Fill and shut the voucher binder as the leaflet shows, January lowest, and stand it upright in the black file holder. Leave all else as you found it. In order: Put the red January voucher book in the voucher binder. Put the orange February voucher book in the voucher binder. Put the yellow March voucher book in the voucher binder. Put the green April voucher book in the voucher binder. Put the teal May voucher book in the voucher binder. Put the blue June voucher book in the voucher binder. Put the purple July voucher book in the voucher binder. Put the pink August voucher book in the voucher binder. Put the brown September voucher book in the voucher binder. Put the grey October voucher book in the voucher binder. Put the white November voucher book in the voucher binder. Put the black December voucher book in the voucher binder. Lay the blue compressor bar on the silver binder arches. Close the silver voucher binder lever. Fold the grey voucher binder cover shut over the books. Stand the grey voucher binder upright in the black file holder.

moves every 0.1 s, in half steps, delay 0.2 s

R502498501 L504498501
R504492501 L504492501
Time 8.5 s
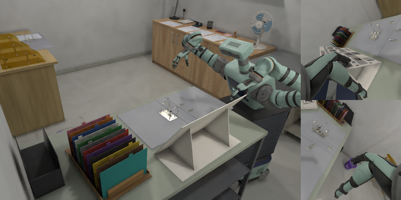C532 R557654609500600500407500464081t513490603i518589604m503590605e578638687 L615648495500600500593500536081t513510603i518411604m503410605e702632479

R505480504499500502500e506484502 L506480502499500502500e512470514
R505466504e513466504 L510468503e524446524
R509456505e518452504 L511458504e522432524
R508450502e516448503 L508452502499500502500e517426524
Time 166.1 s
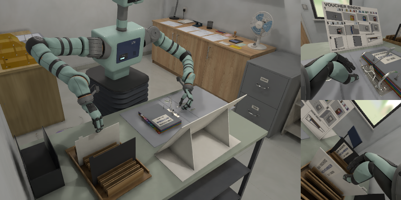C532 R449656444500600500563500422014t513526604i518553605m503552605e376589503 L554691541443571458440500580013t513474605i518448605m504447605e569653652

R501520498t500504500i500496500m500496500
R500518500
R501510503t500504500i500496500m500496500
R501502503t500504500i500496500m500496500
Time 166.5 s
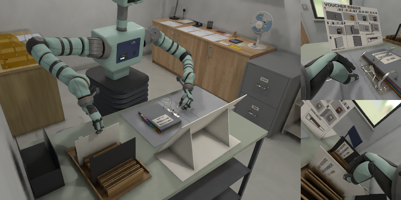C532 R449659443500600500563500422011t513528604i518552605m503551605e377589502 L554691541443571458440500580013t513474605i518448605m504447605e569653652

Rt500504500i500496500m500496500
Rt500504500i500496500m500495500
Rt500504500i500495500
Rt500501500i500498500m500499500
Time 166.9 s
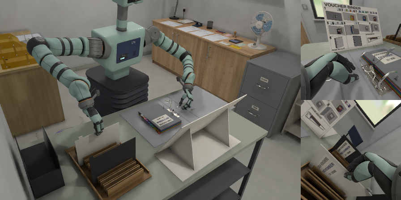C532 R449661443500600500563500422002t513532604i518547605m503546605e378589501 L554691541443571458440500580013t513474605i518448605m504447605e569653652

R499498502t500508497i500496498m500498498
Rt501516493i499493496m500496497
R499494502t502519491i499490495m501494497
R499470502m501494497
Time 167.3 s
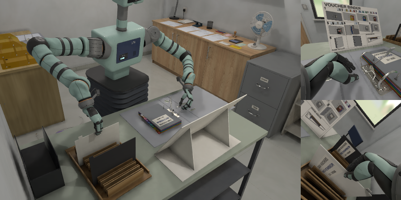C532 R449660443500600500563500422000t513532605i518544605m503545605e378589501 L554691541443571458440500580013t513474605i518448605m504447605e569653652

R499442504t502517493i499489495m501493497
R499416504500498500500
R499396504
R501390504500500500500
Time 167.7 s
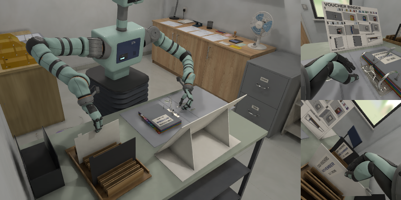C532 R449655443500600500563500422000t513535604i517544605m504545605e376589503 L554691541443571458440500580013t513474605i518448605m504447605e569653652

R501390503
R501390503
R501392504502502501500
R505404512507508504500
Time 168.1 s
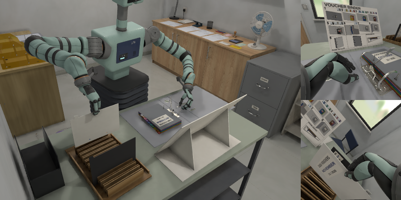C532 R449632443500600500563500423000t513535604i516544605m504544605e374589505 L554691541443571458440500580013t513474605i518448605m504447605e569653652

R510424522512514508500
R517462533518522510500
R521494540524530512500
R521508545527532513500
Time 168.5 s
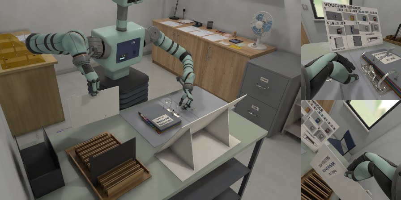C532 R450612446498600505559505419000t513535604i516545605m504544605e377585503 L554691541443571458440500580013t513474605i518448605m504447605e569653652

R521510545527532513500
R521512545527532513500
R523514545528532511500
R530518545527532507500
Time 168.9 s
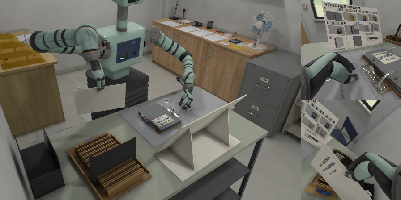C532 R454613455492596525537526411000t513535604i516545605m504544605e384582499 L554691541443571458440500580013t513474605i518448605m504447605e569653652

R535522547527534502500e533482489
R540526546528534498500
R540526546527534496500
R540528546527536496500
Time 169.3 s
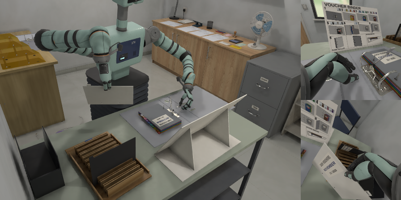C532 R462618467498587549509549413000t513535604i516544605m504544605e393578496 L554691541443571458440500580013t513474605i518448605m504447605e569653652

R540528546527536496500
R540528546527534496500
R542530547527534496500
R540532546525534495500
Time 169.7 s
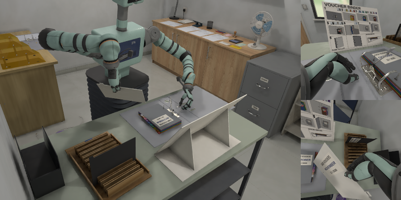C532 R471624476513577562491564423000t513535604i516544605m504544605e396577494 L554691541443571458440500580013t513474605i518448605m504447605e569653652

R540534546525534493500
R540538546526534490500
R540546546526534485500
R540554544523532480500
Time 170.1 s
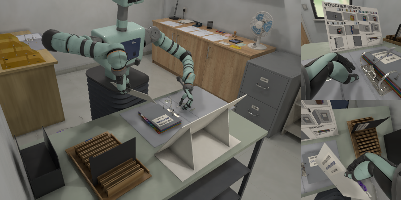C532 R481632487533563570475578442000t513534604i516544605m504544605e400578492 L554691541443571458440500580013t513474605i518448605m504447605e569653652

R539558544522530478500e505518491
R539558544524532478500
R540558544524532478500
R539562542519528479500
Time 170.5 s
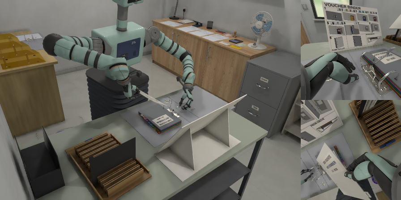C532 R491644497557544569474590465000t513534604i516544605m504544605e401582490 L554691541443571458440500580013t513474605i518448605m504447605e569653652

R535564536516524482500
R527560527510516488500
R519554519504508493500
R512548514t500518492
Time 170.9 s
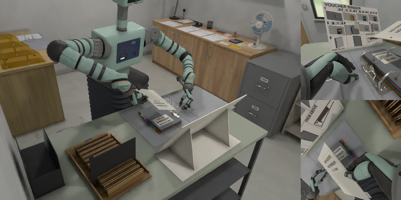C532 R501659506577523560482597486000t513534604i516544605m504543605e408590486 L554691541443571458440500580013t513474605i518448605m504447605e569653652

R508538509
R503520505
R501506503
hold
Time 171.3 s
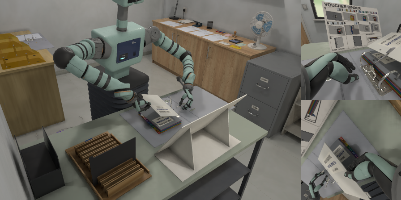C532 R504668508579521558483598488000t513534604i516544605m504543605e412594484 L554691541443571458440500580013t513474605i518448605m504447605e569653652

hold
hold
R506512508500502494500
R511526512499502489500
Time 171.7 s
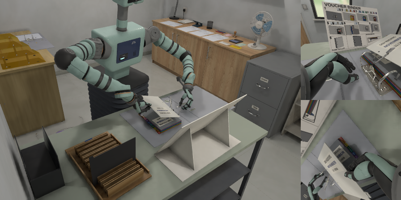C532 R504670508579521558483598488000t513534604i516544605m504543605e413595484 L554691541443571458440500580013t513474605i518448605m504447605e569653652

R506522508501500492500
R501512504
R500506500
R501502498
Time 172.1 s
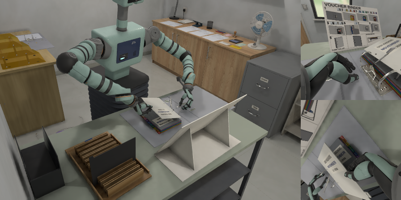C532 R506674510580516558488599488000t513534604i516544605m504543605e414599483 L554691541443571458440500580013t513474605i518448605m504447605e569653652

R499504502
R496508505
R499506504
R500502500
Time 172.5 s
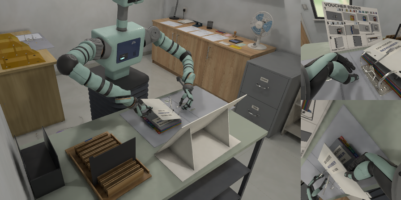C532 R506676509580516558489599488000t513534604i516544605m504543605e415601482 L554691541443571458440500580013t513474605i518448605m504447605e569653652

R498500499
R497502503498500499500
R499504504497500503500
R501502503496500507500
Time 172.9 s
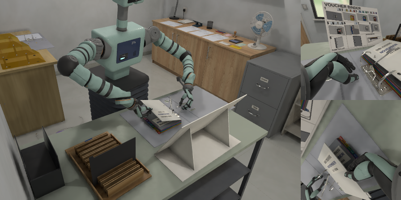C532 R506678509580516558489599488000t513534604i516544605m504543605e415602482 L554691541443571458440500580013t513474605i518448605m504447605e569653652

R501500503496500505500
hold
R501498504
hold
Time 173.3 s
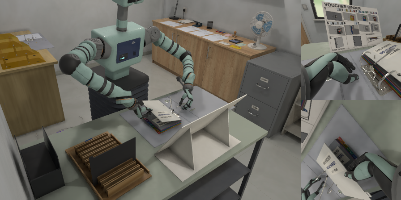C532 R506679509579520557486598486000t513534604i516544605m504543605e417600482 L554691541443571458440500580013t513474605i518448605m504447605e569653652

hold
R501504504493500510500t500514495i500492497m500496498
R499512504488500519500t500505498i500497499m500499499
R499514502486496523500t500499500i500501500m500501500e573448509
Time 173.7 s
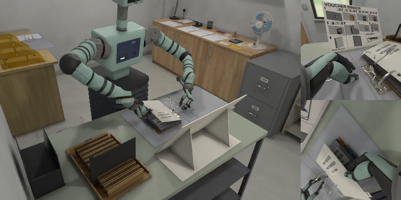C532 R506679509579522557484598485000t513534604i516544605m504543605e418600482 L554691541443571458440500580013t513474605i518448605m504447605e569653652

R500514500486492525500t500498500i500501500m500501500e573456515
R503512499484484522500t500498500i500501500m500502500e554478507
R501510498488476517500t500498500i500502500m500502500e530498503
R490504493493476510500t500494500i500506500m500507500
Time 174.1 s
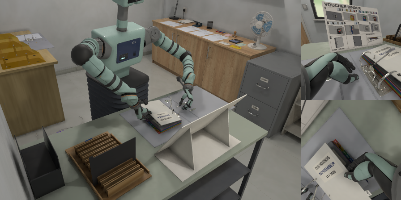C532 R505683509571540558470592474001t513532604i516547605m504545605e431590484 L554691541443571458440500580013t513474605i518448605m504447605e569654652

R480498485497478503500
R479488481494478505500i501505500e477516495
R482476477487476506500i501502500e482500498
R491462476480474510500
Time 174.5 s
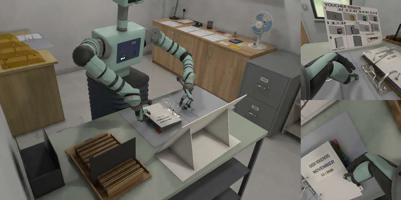C532 R503685507557548567469588464011t513528604i516552605m504551605e432591484 L554691541443571458440500580013t513474605i518448605m504447605e569654652

R497450478472474514500
R498444479470474516500
R498444479470474516500e511468512
R495444475470472516500
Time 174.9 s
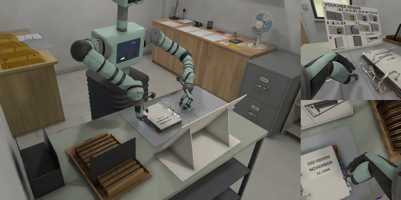C532 R500675500536566566471575441014t513526604i517553605m504552605e431583486 L554691541443571458440500580013t513474605i518448605m504447605e569654652

R491444468470472514500
R485444453471470512500
R478442436472470508500
R470444423475472505500
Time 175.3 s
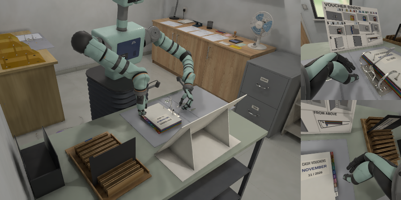C532 R498665494518581556478559422014t513526604i517553605m504552605e431577488 L554691541443571458440500580013t513474605i518448605m504447605e569653652

R465448419479474502500
R462450416479474502500
R462450416479472502500
R464452417479472502500
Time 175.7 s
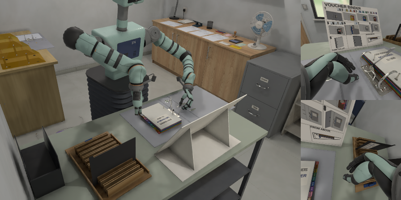C532 R491654476505590543495543410014t513526604i517553605m504552605e423574490 L554691541443571458440500580013t513474605i518448605m504447605e569653652

R464456415479472500500
R463468413480470498500
R461482412478466495500
R461496412479464493500
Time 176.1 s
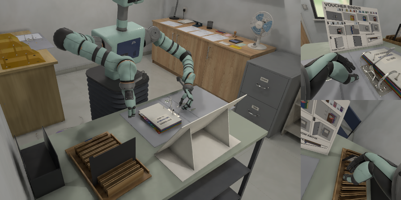C532 R483644456497596529516529406014t513526604i517553605m504552605e413575490 L554691541443571458440500580013t513474605i518448605m504447605e569653652

R463506413480464491500e476524497
R462510414480462491500
R464512417478462491500
R469522425482468490500
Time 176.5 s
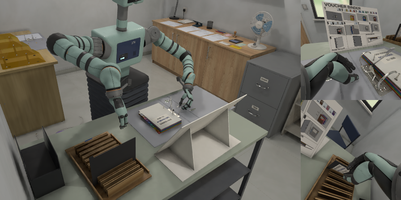C532 R475645435496599513543514411014t513526604i517553605m504552605e405581489 L554691541443571458440500580013t513474605i518448605m504447605e569653652

R475534440486474491500
R485540468489484494500
R494538492
R501524503
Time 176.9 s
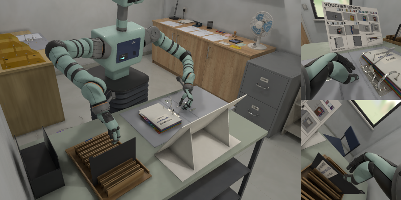C532 R468651419499600501562501422014t513526604i517553605m504552605e403588488 L554691541443571458440500580013t513474605i518448605m504447605e569653652

R503508505
hold
hold
hold
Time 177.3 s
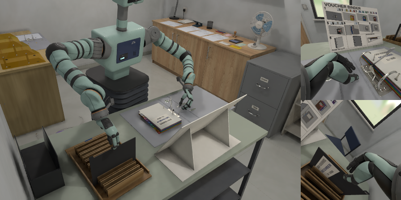C532 R468656419500600500563500422014t513526604i517553605m504552605e404590487 L554691541443571458440500580013t513474605i518448605m504447605e569653652

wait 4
R501508503t500505500i500496500m500495500
R503520503
R503518503i500495500m500495500
R501510503t500504500i500495500m500495500
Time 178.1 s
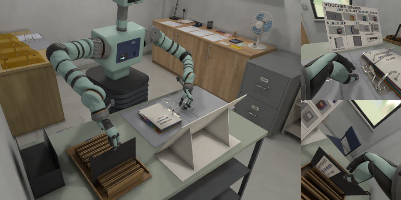C532 R469659419500600500563500422008t513529604i517550605m504549605e404591486 L554691541443571458440500580013t513474605i518448605m504447605e569653652

R499502502t500504500i500495500m500495500
Rt500504500i500495500m500495500
Rt500501500m500499500
R499498504t500507497i500496498m500498498
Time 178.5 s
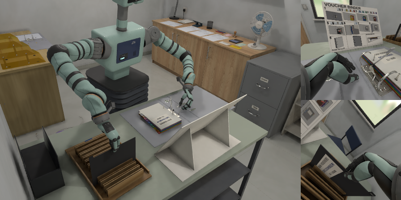C532 R469660419500600500563500422001t513532605i517546605m504545606e405592486 L554691541443571458440500580013t513474605i518448605m504447605e569653652

Rt501515494i499492496m500496497
R499494502t502519491i499490494m500494496
R499470502t502517492i499490495
R499440504t502517493m500493497
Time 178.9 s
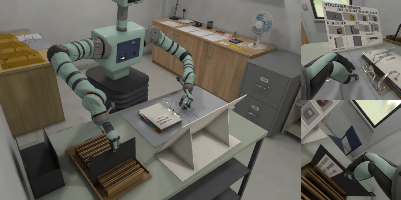C532 R469661419500600500563500422000t513534604i517544605m504545605e405592486 L554691541443571458440500580013t513474605i518448605m504447605e569653652

R501414504499500502500i500489496e497472510
R501396504e501468509
R501390504e501470509
R501388503
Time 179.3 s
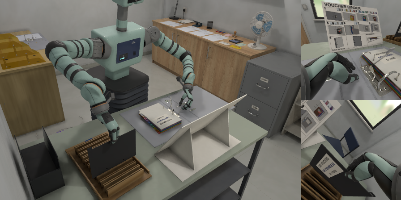C532 R469644419500600500563500422000t513534604i518544605m503544605e403586488 L554691541443571458440500580013t513474605i518448605m504447605e569654652

R499390502
R498392506502502501500
R497406524508506502500
R491426548513514506500
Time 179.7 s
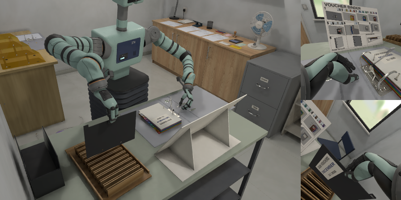C532 R469623419500600500563500422000t513534604i518544605m503544605e403582490 L554691541443571458440500580013t513474605i518448605m504447605e569653652

R485462575518522510500
R482494595523528514500
R478510602527532515500e477482518
R478512602529534514500e481486515
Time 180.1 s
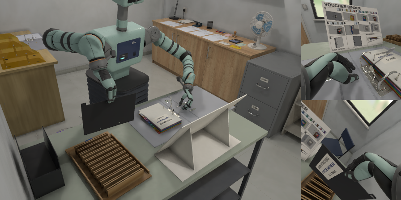C532 R466611434495599513550514414000t513534604i518544605m503544605e399576494 L554691541443571458440500580013t513474605i518448605m504447605e569653652

R482512601529534514500e486492510
R489516595530532512500
R503520583531532508500
R518524569530534503500
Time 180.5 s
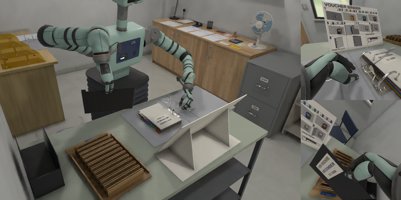C532 R462614456492593535525536410000t513534604i518544605m503544605e394575497 L554691541443571458440500580013t513474605i518448605m504447605e569653652

R530530558529536501500
R536532551528536498500
R539530550528536496500
R539530550528536496500
